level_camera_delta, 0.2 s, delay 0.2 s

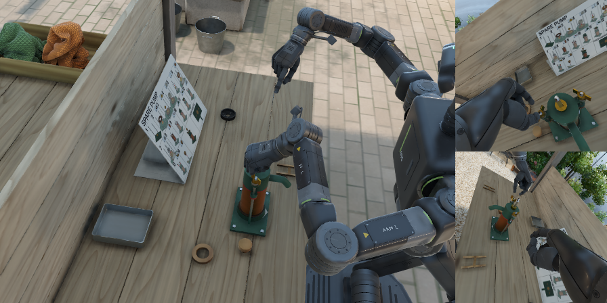R 246 898 1232, -6 100 -6, -66 -9 -75, 0, tips 33 78 94, 29 110 121, 5 40 64, -10 38 58, -22 38 55. L 142 949 879, 3 99 16, 99 -1 -11, 9, tips 15 -30 125, 15 -64 125, 6 -44 74, -10 -40 66, -21 -39 59. Base. Camera 2000, 4 71 70, 100 -6 0

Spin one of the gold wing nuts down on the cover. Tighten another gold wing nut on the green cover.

R500500500t500500501i500500500m500500501r500500500l500500500 L501531500500500500499t500500500i499500500m500500499r500500499l499500499 B500500500
